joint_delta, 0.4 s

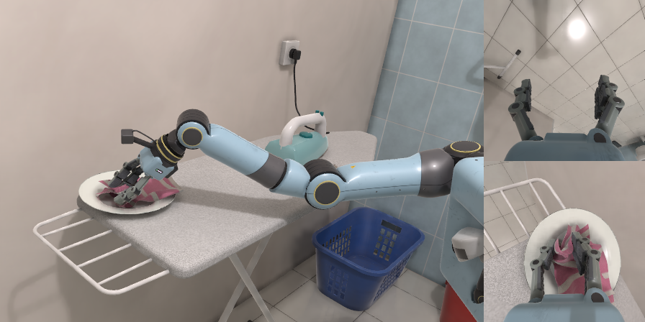R joints 84 -4 41 -8 -75 161, 851 -220 915, 65 -8 -75, 25 -92 31, 28. L joints 27 0 95 0 -112 0, 501 241 587, 0 0 -100, 0 100 0, 104. Torso joints 243. Camera 704 738 1426, -11 -91 -39, -99 7 12

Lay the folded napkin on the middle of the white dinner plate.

R506488508491483507518
